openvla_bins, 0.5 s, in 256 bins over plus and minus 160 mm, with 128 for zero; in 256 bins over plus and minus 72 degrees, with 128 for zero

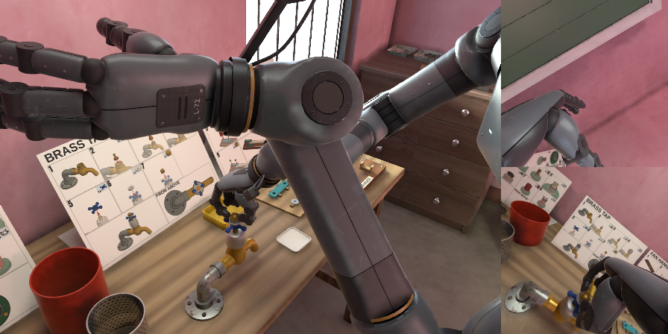R -34 107 834, -1 84 54, -77 -35 53, 7, tips 16 29 107, 25 60 110, 6 45 64, -13 42 57. L -160 -100 327, -86 -41 31, 49 -46 74, 96, tips 17 13 122, 29 -106 123, 6 -107 125, -18 -107 121. Base. Camera 721, 0 -84 -55

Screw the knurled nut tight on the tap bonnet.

127 129 127 129 41 71 41 129 126 128 129 134 127 128 127 134 128 127 133 128 128 128 128 128 128 255 128 128 128 128 128 128 128 128 128 128 128 128 128 128 128
